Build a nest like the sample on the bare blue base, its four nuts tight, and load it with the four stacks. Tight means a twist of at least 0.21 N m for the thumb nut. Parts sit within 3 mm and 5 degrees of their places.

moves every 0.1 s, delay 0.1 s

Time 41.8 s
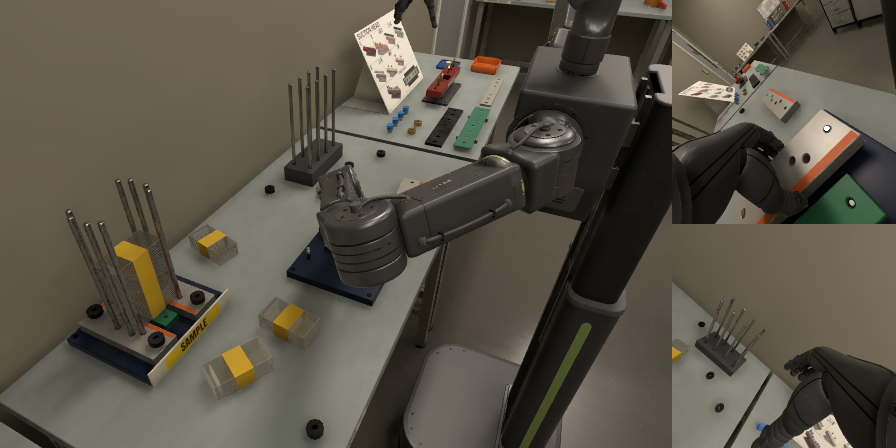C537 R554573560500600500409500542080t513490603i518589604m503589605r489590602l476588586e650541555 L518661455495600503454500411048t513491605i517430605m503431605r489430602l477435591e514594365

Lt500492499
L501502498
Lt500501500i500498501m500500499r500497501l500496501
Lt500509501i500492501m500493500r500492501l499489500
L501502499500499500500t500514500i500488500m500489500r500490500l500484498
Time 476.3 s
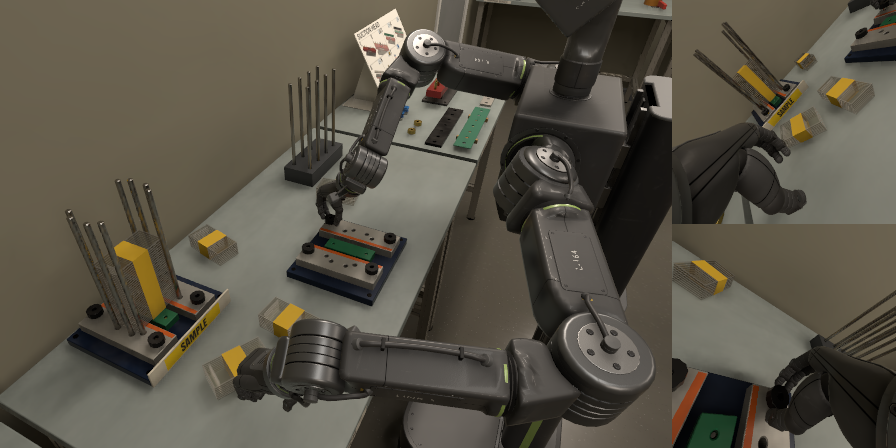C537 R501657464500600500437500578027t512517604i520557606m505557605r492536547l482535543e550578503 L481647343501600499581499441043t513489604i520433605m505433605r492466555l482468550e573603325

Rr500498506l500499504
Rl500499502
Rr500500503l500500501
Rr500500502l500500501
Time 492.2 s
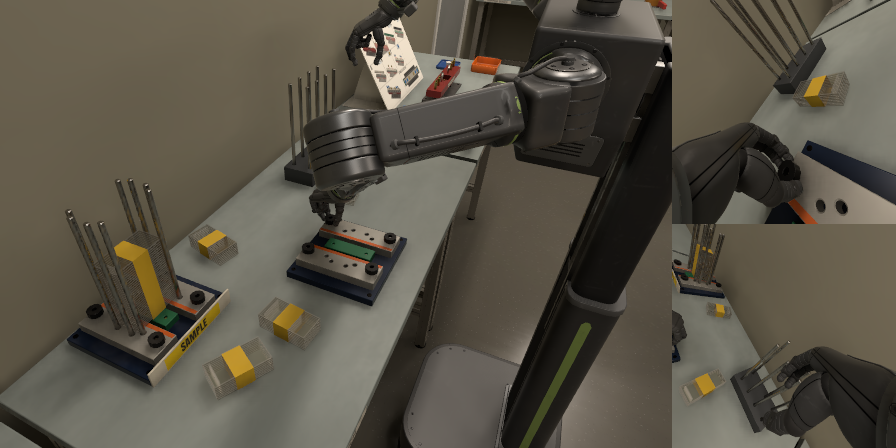C537 R522589532500600500400500502038t513514604i520565606m505565605r492534555l482532550e611534567 L501659463500600499563500422021t514479605i520445605m505446605r491464547l482465543e507571384

Le505517489
Le509527483
Lt497482494e512532481
Le515534482
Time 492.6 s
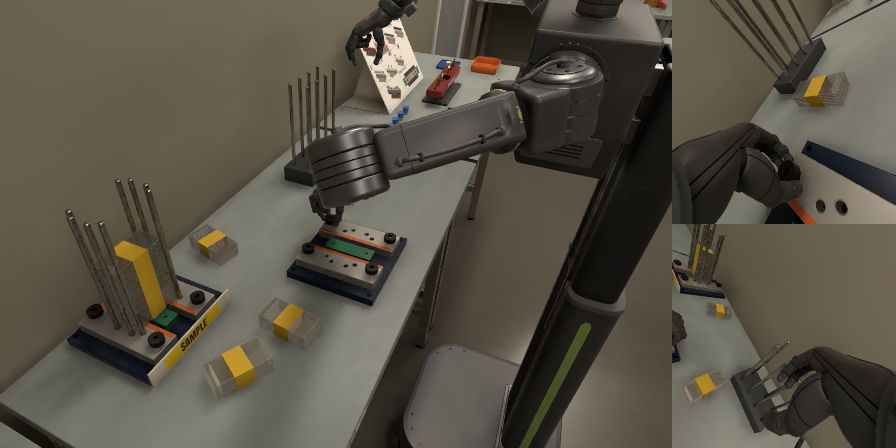C537 R522588532500600500400500502038t513514604i520565606m505565605r492534555l482532550e612535567 L501659463500600499563500422021t514479605i520445605m505445605r491464547l482465543e508576381

Le516534484
L499499499500500500500e517533486
L499499499500505500500e513523489
L499499499500513500500
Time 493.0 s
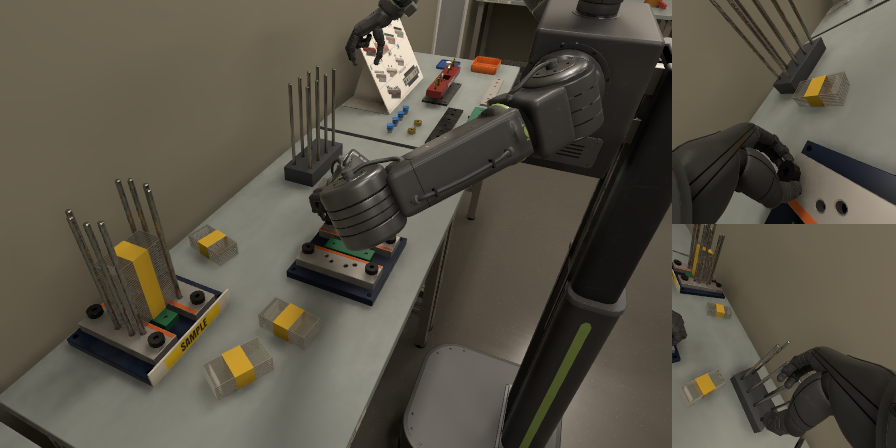C537 R522588532500600500400500502038t513514604i520565606m505565605r492534555l482532550e611535567 L501658463500600499563499422021t513479604i520445605m505445605r491464547l482465543e513587375

L500500499500524500500
L500500499500535500500
L500500499501541499500
L500499499501543499500
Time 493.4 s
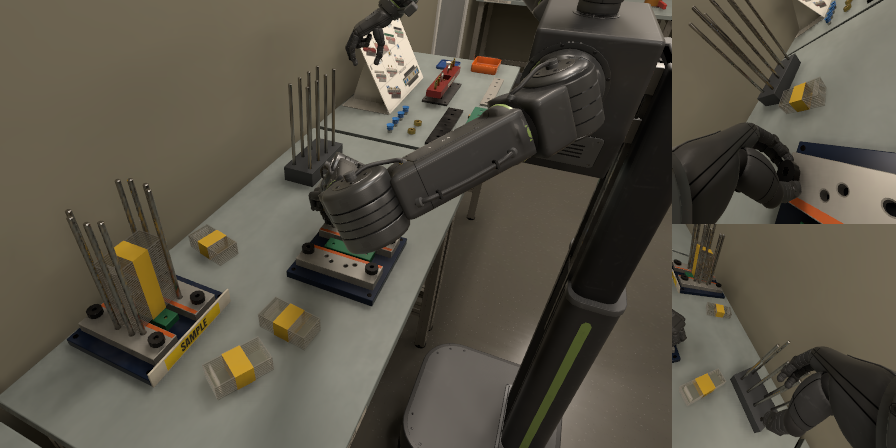C537 R522588532500600500400500502038t513514604i520565606m505565605r492534555l482532550e611534567 L501659463500600498536498407020t512478604i520445605m505445605r491464547l482465543e514587373

L499499498501543500500
L498499499500542500500t500484495
L498499499500543500500
L499499500501544499500
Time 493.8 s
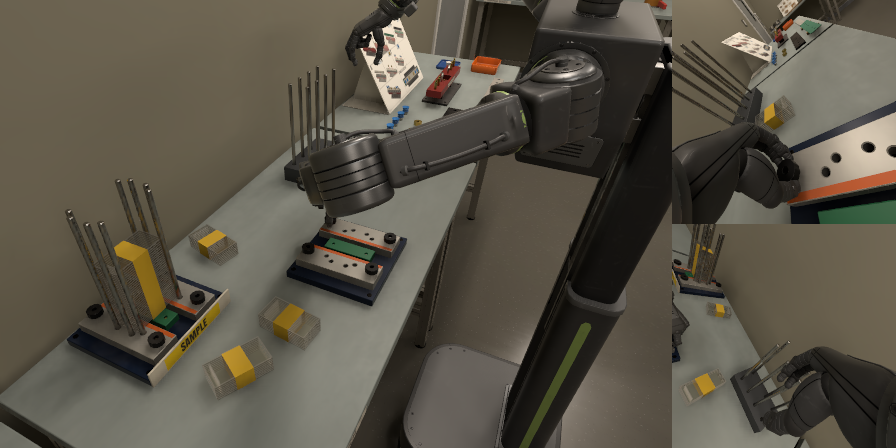C537 R522589532500600500400500502038t513514604i520565606m505565605r492534555l482532550e611534567 L501659463499600498486498401020t513477604i520444605m505445605r491464547l482465543e509577378

L499499500501545499500
L500499500501546499500
L500499500500546499500
L500499500500546499500e495504539
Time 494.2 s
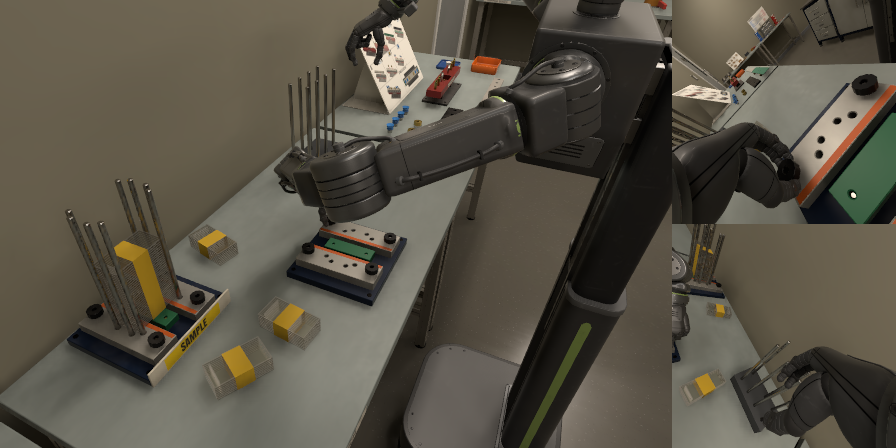C537 R522588532500600500400500502038t513514604i520565606m505565605r492534555l482532550e611534567 L500659463499600500437499422020t513477604i520444605m505444605r491464547l482465543e509583384

L500499500500545500500i499510497m500510496e495499543
L500499499500545500500e495493546
L500499499500545500500e496488549
L500499499499546500500e497483552
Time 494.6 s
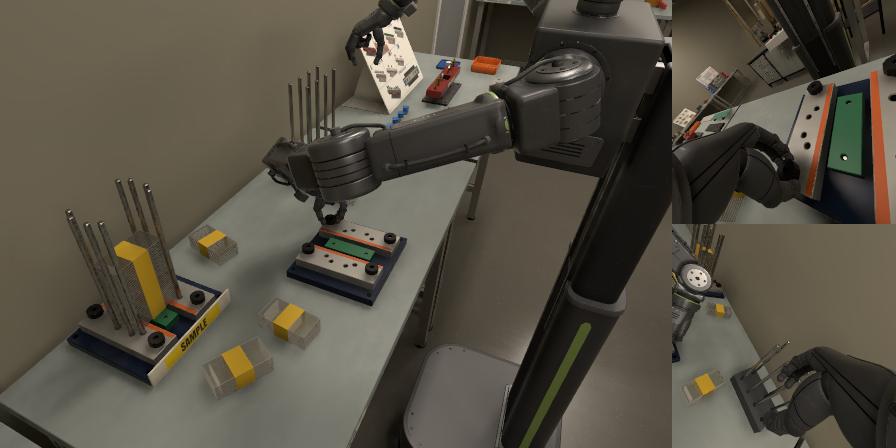C537 R522588532500600500400500502038t513514604i520565606m505565605r492534555l482532550e611534567 L500659464500600501406500465020t512477604i521444605m506444605r491464547l482465543e508583397

L500498500499542501500e499482549
L500498500499534501500e501482543
L500498500499523501500e502485532
L500498500499513501500
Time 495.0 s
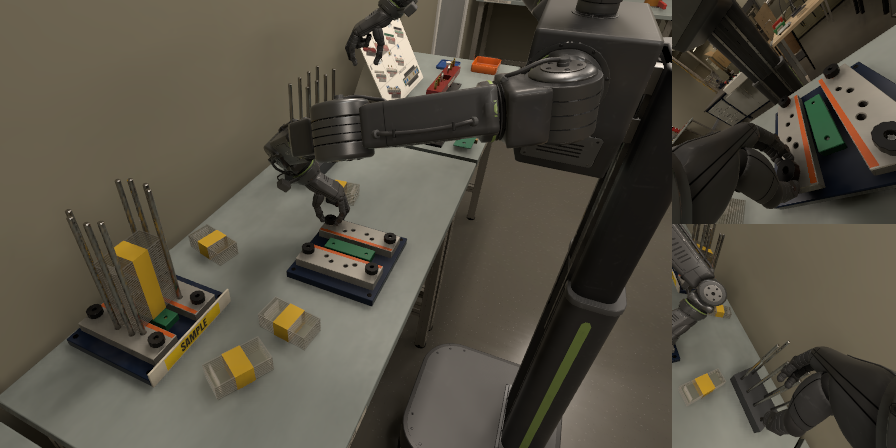C537 R522588532500600500400500502038t513514604i520565606m505565605r492534555l482532550e611534567 L500659464500600501401500511020t512477604i521445605m506444605r491464547l482465543e507578412

Lt501485496
hold
L499498499
hold
Lt500492498i499504499m499505498
